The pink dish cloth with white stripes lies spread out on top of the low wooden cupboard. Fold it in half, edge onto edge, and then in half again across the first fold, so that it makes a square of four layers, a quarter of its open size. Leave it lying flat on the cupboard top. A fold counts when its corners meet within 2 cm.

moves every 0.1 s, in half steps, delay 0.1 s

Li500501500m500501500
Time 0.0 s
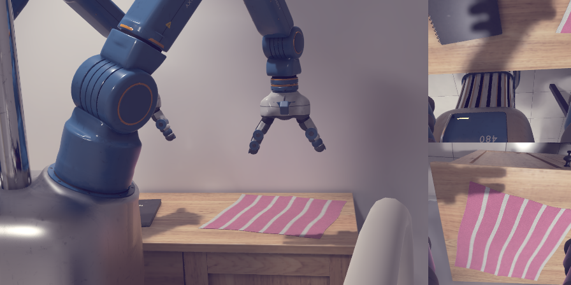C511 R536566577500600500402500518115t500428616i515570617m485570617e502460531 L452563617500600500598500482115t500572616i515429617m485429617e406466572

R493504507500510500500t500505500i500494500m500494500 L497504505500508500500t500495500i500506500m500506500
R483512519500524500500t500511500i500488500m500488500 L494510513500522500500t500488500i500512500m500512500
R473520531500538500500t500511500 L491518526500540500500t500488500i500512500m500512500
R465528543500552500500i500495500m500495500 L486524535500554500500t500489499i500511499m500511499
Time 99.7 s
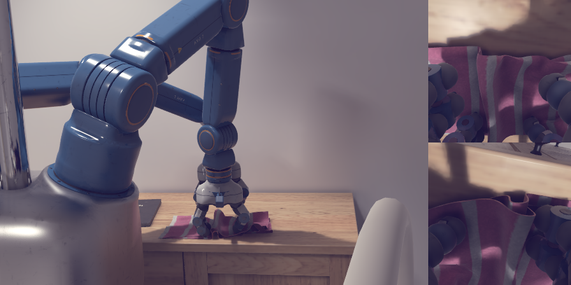C511 R498617595499600507400498506052t500461615i515536617m485534617e503489569 L499609616502600503600498495064t500544616i515457618m485457618e433528582

R502500500 L500498500
R502494500t500498501i500501501m500502500 L498498500
R502484500t500497501i500505501m500506500 L496496499
R500474498t500496500i500507500m500508500 L491494498
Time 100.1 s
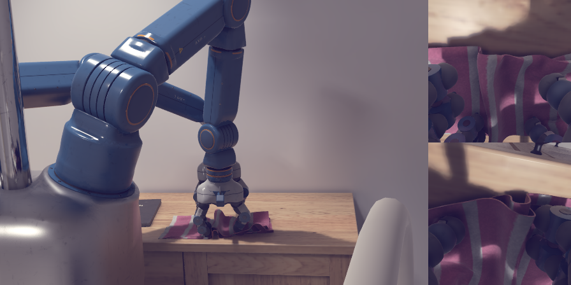C511 R498616595498600507400498506053t500460616i515536617m485535617e504489568 L499609616502600503600498495064t500544616i515457618m485457618e433527583

R502468498 L488490500
R506466499 L484490503
R506472499t500499500 L486494501
R504480499 L490494500
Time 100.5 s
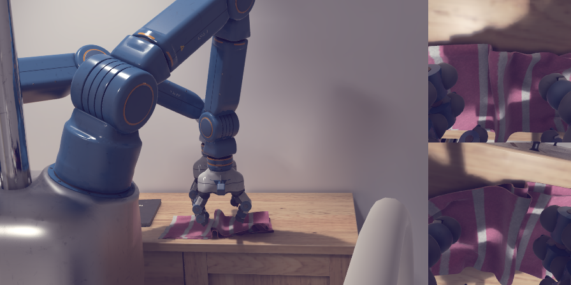C511 R499610594498600508400498506062t500457616i515542617m485541617e507484563 L496607616502600503600498495064t500544616i515457618m485457618e430523585

R502488500
hold
L500500498
hold
R500500500
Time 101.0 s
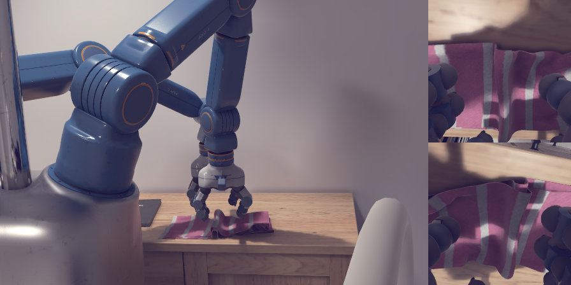C511 R499608594498600507400498506063t500456616i515542617m485542617e508482560 L495607616502600503600498495064t500544616i515457618m485457618e429521586

hold
R502500500t500503500i500497500m500497500 L498500498t500497500i500503500m500503500
R510500500498500498500t500508500i500492500m500492500 L487500498t500492500i500508500m500508500
R520500500t500512500i500488500m500488500 L473500497498500502500t500488500i500512500m500512500
R531500500497500496500t500512500i500488500m500488500 L462500493t500488500i500512500m500512500
R537500501497500494500t500512500i500488500m500488500 L455500488498500502500t500487500i500513500m500513500
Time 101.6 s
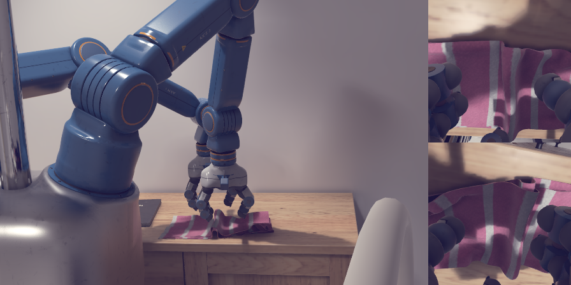C511 R501608595499600507400498506056t500460616i515539617m485539618e509483559 L493607616502600503600498495057t500540616i515461618m485460618e427518587

R535500502497500492500t500512500i500488500m500488500 L458500483496500503500t500494500i500505500m500506500
R531500502497500492500t500503499i500498499m500497499 L466502480497500505500t500493498i500506498m500506498e489474504
R527502503497500494500t500510496i500492497m500491497 L477502474t500497499i500503499m500503499e499476496
R523502504497500494500t500503500i500496500m500496500 L488504466498502502500t500496499i500504499m500504499
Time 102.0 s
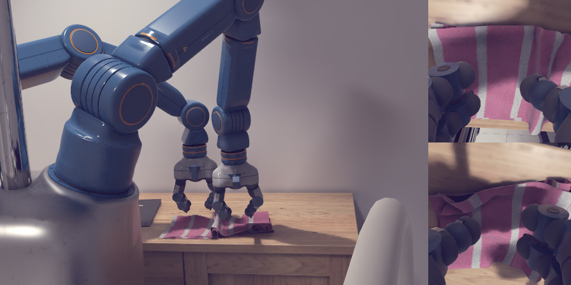C511 R509608595504600504400503505029t500474616i515526617m485525618e511484558 L483607613499600500600501495033t500528616i515472618m485472618e423511590

R521504504495500495500t500506498i500495499m500495498 L490506459t500490496i500509497m500509497
R518508507t500510495i500491496m500491496 L490510455t500500501i500501501m500501501
R513512506497500496500t500499502i500499501m500500501 L490512459t500499500i500501500m500501500
R511514504497500496500t500503499i500497499m500497499 L493516465t500493497i500506498m500506498
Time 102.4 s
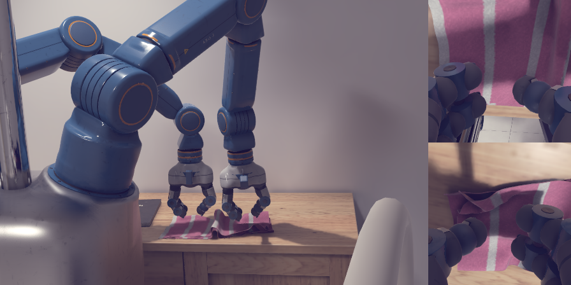C511 R514609596507600501400507505018t500480614i515521616m485520616e512487559 L481609604498600500600502494021t500521614i515478616m485478616e423506589

R504518501t500495504i500503503m500504503 L496522476t500500501i500501500m500501500
R500522500 L497526486t500494498i500505498m500505498
R498520500t500496502 L499522492t500505503i500498502m500498502
R500516500 L501518496t500504502
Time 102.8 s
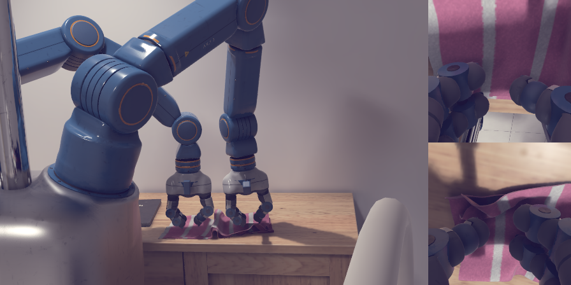C511 R515612597508600500400508505017t500480615i515520616m485519616e512490562 L480613599498600500600502494018t500520614i515480616m485480616e425507588

R500514500 L499516496
R500512500 L500514498
R500508500 L500510500m500499500
R500506500 L500506500
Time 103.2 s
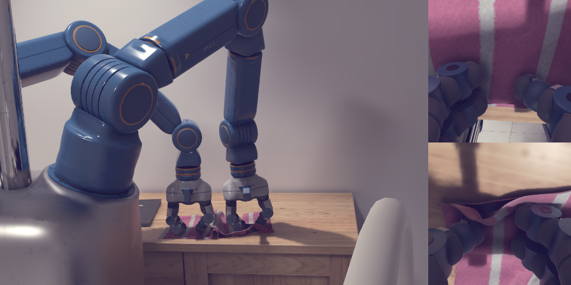C511 R515617597508600500400508505022t500477616i515521618m485522618e512493563 L480617598498600500600502494022t500523616i515478617m485478617e425510587

hold
Lt500502501
Lt500503501
Ri500501500
hold
R504502499 L500506500t500503501m500499500
R510502498 L500508500t500504502i500499500
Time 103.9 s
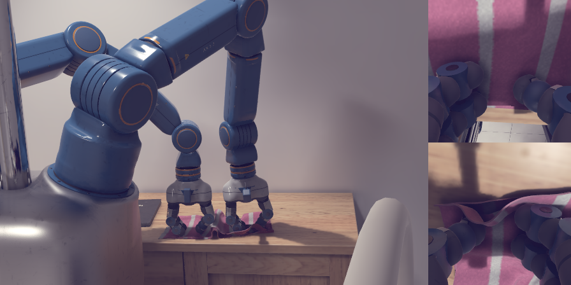C511 R515617597508600500400508505022t500477616i515521617m485521617e512493564 L480617598499600500600501494022t500523615i515478617m485478617e425510588

R520502496
R526502497
R530502498 Lt500505502
R530502498
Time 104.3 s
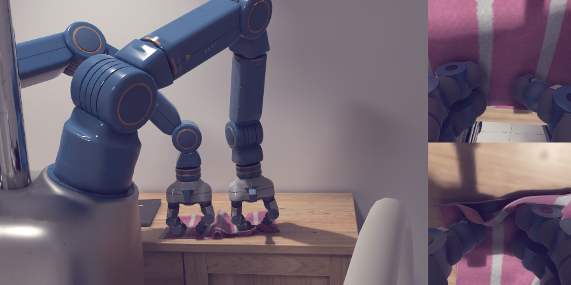C511 R519617597508600500400508505022t500477616i515521617m485521617e514494562 L480617598499600500600501494022t500522615i515477617m485477617e425510588

R530502498 Lm500500501
R528502497 Lt500506502
R524502498 Li501499500
R522502498i499501501
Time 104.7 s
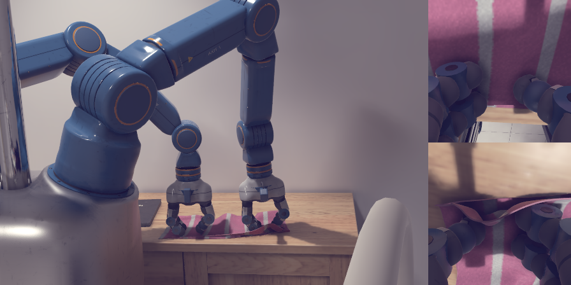C511 R525617596508600500400508505022t500477616i515522617m485521617e517495559 L480617598499600500600501494023t500523615i515477617m485478617e425510588

R520502500 Lt500506503i501500500
R516504499i499498500 Li499500500m500498501
R512504498 Li499500500
R510506498i500496499 Lt500503502
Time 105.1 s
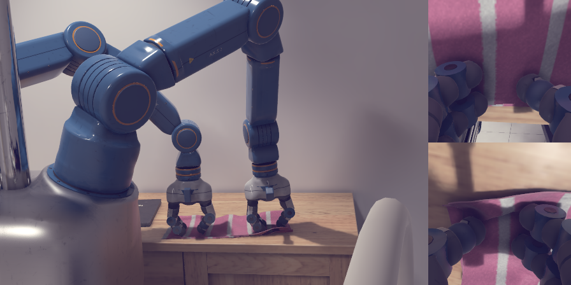C511 R528617596508600500400508505024t500477616i515525619m485522618e519496557 L480617598499600500600501494025t500526616i515477617m485478618e425510588

R510506500500500498500i500495499 Lt500503501m500498500
Ri500494498 Lt500502501m500499500
Ri501493498
Lt500501501
Ri501492498
Ri501492497
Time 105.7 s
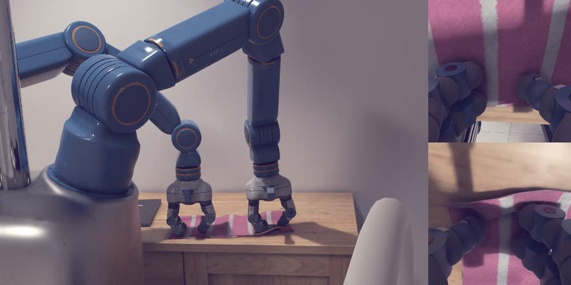C511 R528617596508600499400508505024t500477616i515525618m485522618e519497557 L480617598500600500600500494026t500526617i515477617m485477618e425510588

Ri501492497 Lt500501500
R500504498i501492497 L494508499t500499500
R491504498i501491497 L489508498
R485504497 L483508495
R477502494i500498499 L475508495t500498499
R476500492i500503501 L472508493
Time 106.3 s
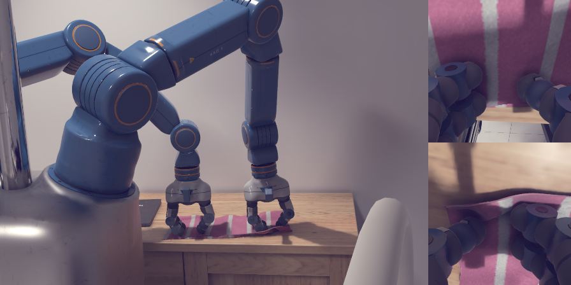C511 R527617596508600500400508505019t500477616i516517616m484520617e518496558 L479617598500600500600500494026t500526617i515477617m485477618e425508588

R479500494i499505502 L474508493t500498499
R487500496 L481506495m500501500
R494498499m501502501
R498490500i500503501m501502501 L494496499e505492493
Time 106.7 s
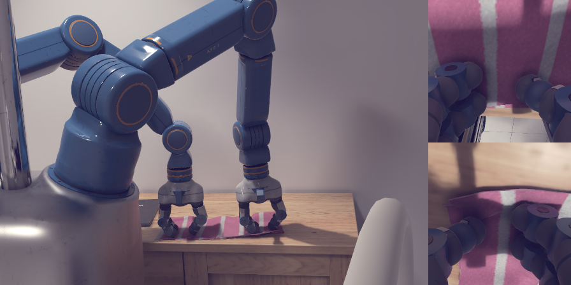C511 R523617595508600500400508505020t500477616i515519617m484520617e516494560 L475617597499600500600501494025t500525616i515477617m485477618e423506588

R500480500t500498500i500505500m501504500 L496486503t500502500i500497500m500496500e503488493
R499474496500500502500t500492500i500510500m500508500 L501476514500500502500t500509500i500491500m500490500e492490503
R499474492503500506500t500487500i500514500m500513500 L503472530500498502500t500514500i500486500m500485500
R496474489505500507500t500483500i500518500m499517500 L506472544500498502500t500518500i500482500m500482500
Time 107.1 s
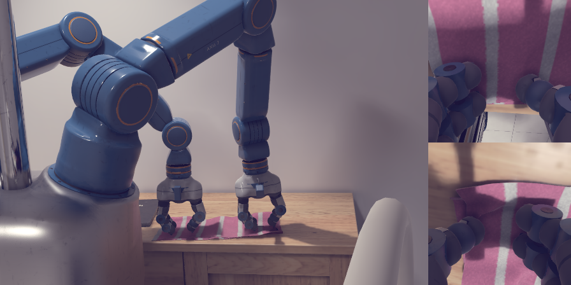C511 R522614594508600500400508505026t500475616i515523617m485524617e516491558 L474615598498600500600502494028t500526616i515475617m485475618e423504588

R489476484506500509500t500484500i500516500m500516500 L512476553501500504500
R467482484505500507500t500489500 L528482554
R445490486507500505500 L544490551502500500500
R428496495505500505500 L554496537504500499500
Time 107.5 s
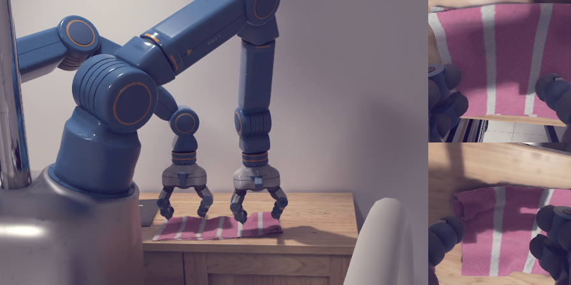C511 R520609592503600503400503506055t500460616i515538617m485538618e516486552 L476610607496600500600504495058t500541616i515460617m485461618e421508591

R425498500503500506500 L561500521
R433506502 L560504505
R446510506 L552510496502500500500
R458510506e471502532 L542510496
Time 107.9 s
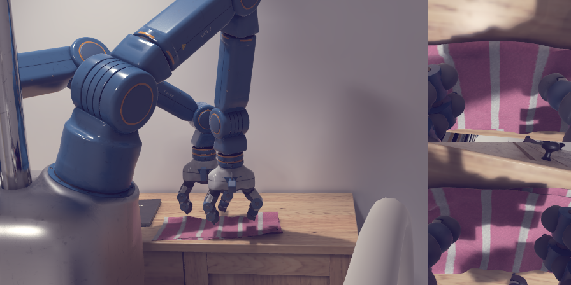C511 R504609591499600507400499505064t500456616i515543617m485543618e508482559 L490609614496600501600504495064t500544616i515457617m485458618e429520586

R472508503 L530508497
R486506501502500502500 L516504497
L506502497502500500500
R498498500500500500500 L500500500
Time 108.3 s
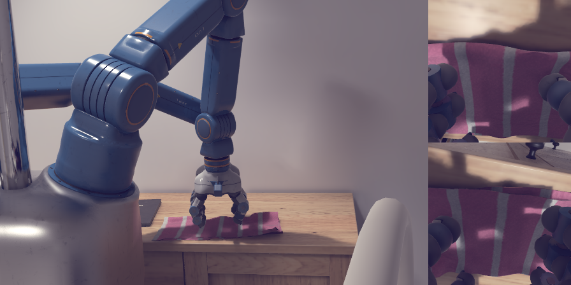C511 R497610592499600507400499506064t500456616i515543617m485543618e503483565 L497611613496600502600504495064t500544616i515457617m485458618e434529581

hold
R502500500
hold
hold
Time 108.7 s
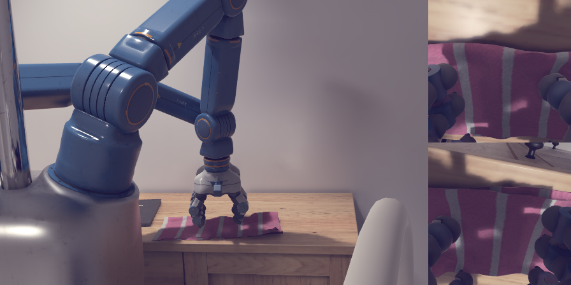C511 R497610592499600507400498505064t500456616i515543617m485543618e503483565 L497611613496600503600504495064t500544616i515457617m485458618e434528581

R506494497500508500500t500502500i500499500m500499500 L490494502500508500500t500495500i500506500m500505500
R513490492500518502500t500506499i500495500m500495499 L480488504502518500500i500510500
R520484488502526502500t500502500i500498500m500498500 L471484507502526500500i500505500m500505500
R524482485502532502500t500507499i500494499m500494499 L465484508502532500500t500495500i500505500m500505500e474448523
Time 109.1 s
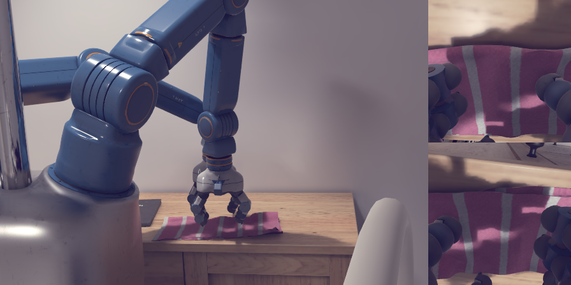C511 R499609591499600508401498515060t500459616i515541617m485541617e504482563 L494610614497600504599504486056t500540616i515462617m485461618e432524583

R526484487500536502500t500499500i501500500m499500500 L463484507502534500500t500495500i500504500m500506500
R528486487501536504500i500501500m500501500 L465484507502534502500t500495500
R526486489503536504500 L469486506502534502500t500497499m500503499
R524488489502536502500 L472488505502534502500t500491498i500508498m500508498
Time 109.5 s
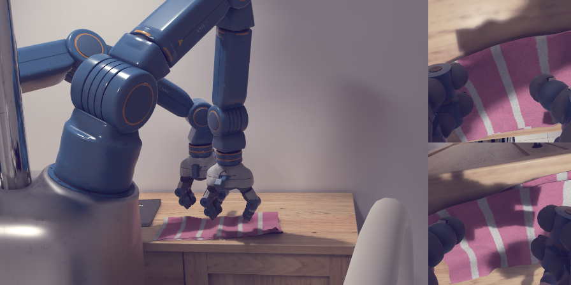C511 R505606588499600509409495540057t500460616i515540617m485540617e507479558 L486606616498600506592505461047t500536616i515466617m485466618e426514588

R523490490500536502500 L474490505502534502500t500498500i500502500m500502500
R523492492500536502500 L478494504502534500500t500494499i500505499m500506499
R523496494500536502500 L486494503502534500500t500503501i500498501m500498501
R523496494500534502500 L490496502502534502500t500502501i500499501m500499501
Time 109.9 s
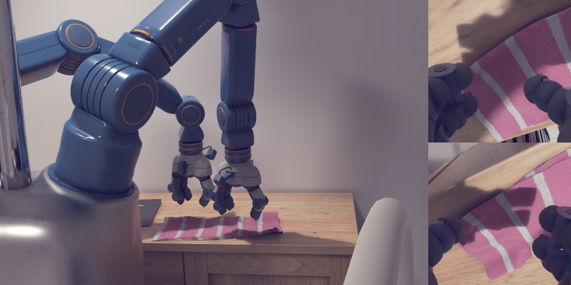C511 R510604586500600510423494564059t500459616i515541617m485540617e508477554 L481605617499600509579506438038t500531615i515470617m485470617e420509592

R521496494503534504500 L494498499502534502500t500501501i500499501m500499501
R522498496505534503500 L497500496500534502500
R522502498505534503500 L497502494498536502500
R520504500503534506500 L498504488496536503500
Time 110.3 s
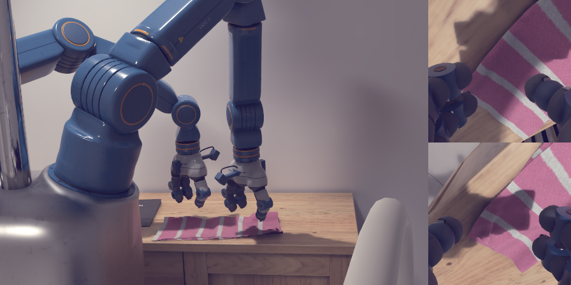C511 R515603585501599512443491582059t500459616i515541617m485540617e509477552 L480604617501600510559507420040t500532616i515469618m485469618e418508593

R518504501503534506500 L499506484496536503500
R518506501505534505500 L498508478496534503500
R519508503505534505500 L497510474496534503500e500500500
R517510503505534505500 L499512472496536503500e504500497
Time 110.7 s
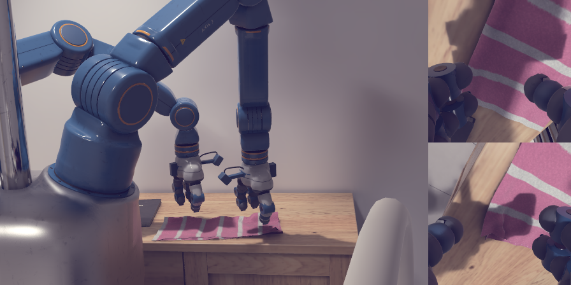C511 R519605586500599514464487592059t500459616i515541617m485540617e512479550 L480606613501600507539506408040t500532616i515469618m485469618e416509595

R517512505505532503500 L502514467496536503500
R517514505505532503500 L504516467498534502500
R516512507505530505500 L504516469498532500500
R513512506503526504500 L505514471496528501500
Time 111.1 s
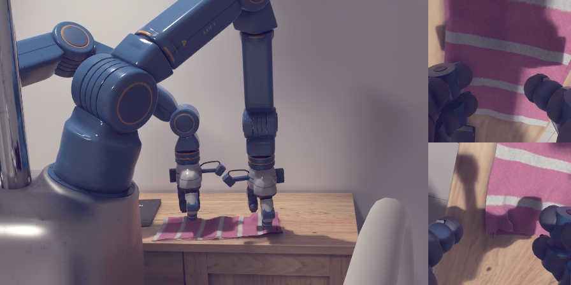C511 R523607587501598518488482598059t500459616i515541617m485540617e514481551 L480609607500600505512505401040t500532616i515469618m485469618e417510594

R509510504502520502500 L504512477498520502500
R505508503502512502500 L503510485498514502500
R502514502502506502500 L502520491
R500524500 L501530496496502499500
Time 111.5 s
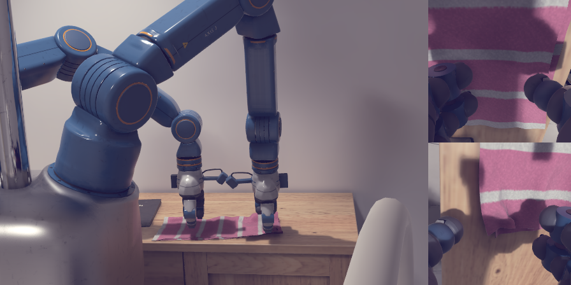C511 R525610588501598520504480598059t500459616i515541617m485540617e515484552 L481612602500600503495503400040t500532616i515469618m485469618e419512594

R500524502504500499500 L500526500
R501516504 L498516502
R500506500502500500500
R500500498 L500502498
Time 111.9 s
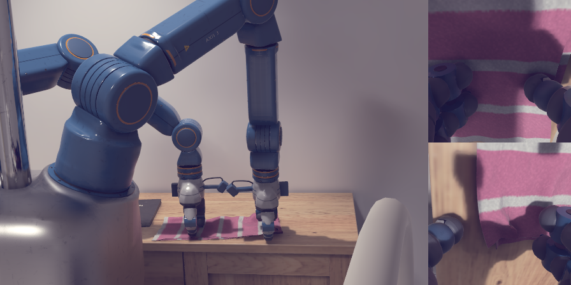C511 R525615589502598522505478597059t500459616i515541617m485540617e516487555 L481617602500600501494501400040t500532616i515469618m485469618e419517594

hold
hold
R497502505508500501500 Lt500501501
R496502509516500499500
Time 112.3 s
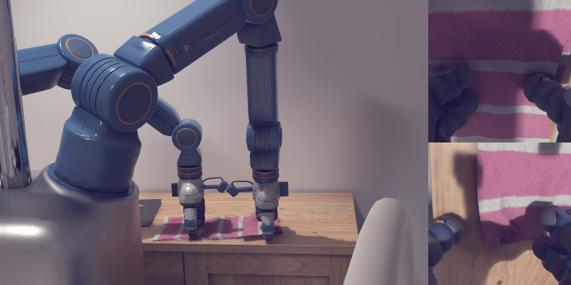C511 R525614589502597523505477597059t500459616i515541617m485540617e516488555 L481617602500600501494501400039t500531616i515469618m485469618e419517594

R498500511516500499500
R499498514510500500500
R501500516508500501500 Lt500502500
R501500514506500501500t500499500
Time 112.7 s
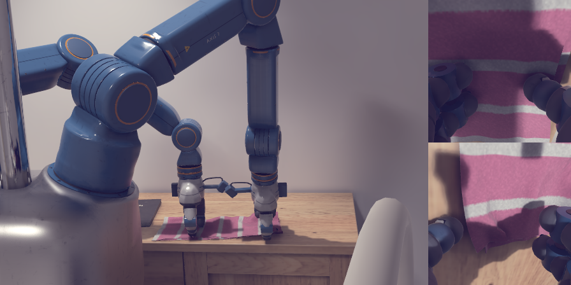C511 R524614591502595532505468595059t500458616i515541617m485541617e517488554 L481617602501600501494501400039t500531616i515469618m485469618e419517594

R500496510504500499500
R501492506
R501486506
R499484508498500500500
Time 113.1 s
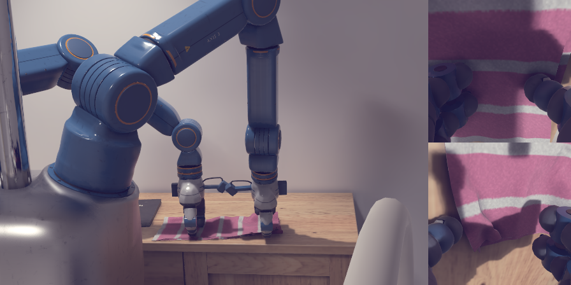C511 R524613593502594534505466594060t500458616i515541617m485541617e517488554 L481617602501600501494501400040t500532616i515469618m485469618e419517594

R500486512
R501488516496500501500
R501488518496500501500
R501490518 Lt500502501
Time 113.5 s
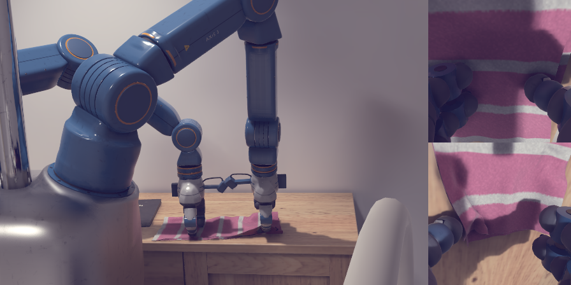C511 R525611596502595532505468594060t500458616i515541617m485541617e516486553 L481617602501600501494501400040t500532616i515469618m485469618e419517594

R502494510498500500500
R500498502
hold
hold
R500504502t500503500i500497500m500498500
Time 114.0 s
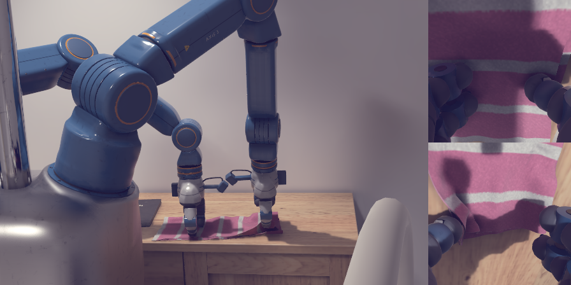C511 R525609598501595531505469595060t500458616i515541617m485541617e516486553 L481617602501600501494501400040t500532616i515469618m485469618e419517594

R501506504498500500500t500504500m500497500 L500502498
R501508508496500499500t500502500i500498500m500498500
R500512510496500499500t500505500i500495500m500495500
R500514510494500501500t500505500i500495500m500495500
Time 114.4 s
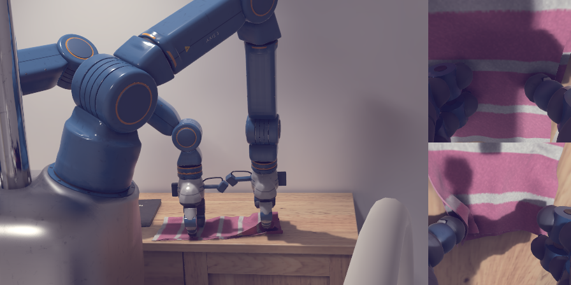C511 R525610599502596529505471595056t500460616i515539617m485539617e516487555 L481617602500600501494501400040t500532616i515469618m485469618e419517594

R501514508490500502500
R501512506488500500500t500505500i500495500m500495500
R499510504488500500500t500504500i500495500m500495500
Rt500506499i500495499m500495499
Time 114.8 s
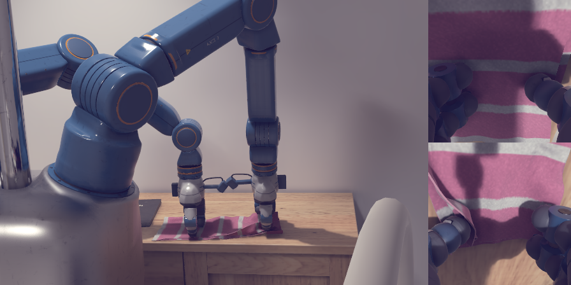C511 R525613601501597523505477597047t500465616i515534617m485534617e515490558 L481617602500600501494501400040t500532616i515469618m485469618e419517594

Rt500501500i500499500m500499500
Rt500505499i500496499m500496499
Rt500510497i500492498m500492498
R500500500498500500500t500501500i500500501m500500501
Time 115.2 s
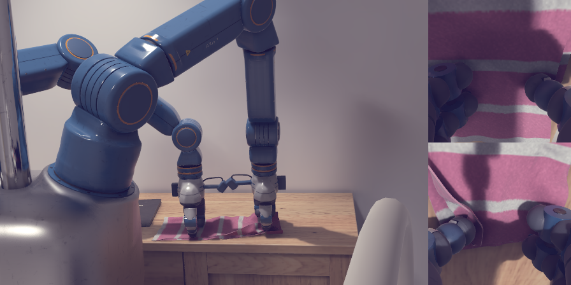C511 R525614601501598520505480598040t500468615i515531617m485531617e515491559 L481617602501600501494501400040t500532616i515469618m485469618e419517594

R500504500492500499500t500499501i500500501m500500501 Lt500501500
R500508500486500501500t500498501i500501501m500501501
R500510500484500501500t500503499i500497499m500497499 L500502498500500500500
R500510498484500499500t500503501i500495500m500495500
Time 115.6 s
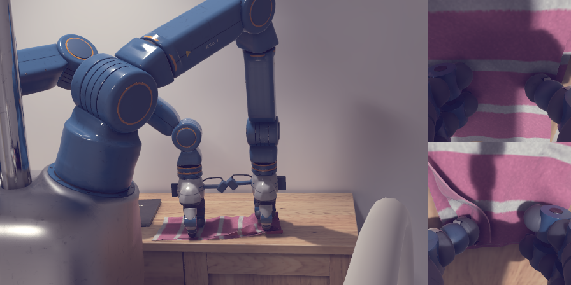C511 R525615601500599515505485599035t500471615i515529617m485529617e515492559 L481617602500600500495500400041t500533616i515469618m485469618e419517595

R497506496487500498500t500503501
R497504496491502498500t500499500i500500501m500500501 Lt500500501
R497504496493502497500t500503499i500497499m500497499 Li500500499
R497502496t500504500i500496500m500496500 Lm500500499
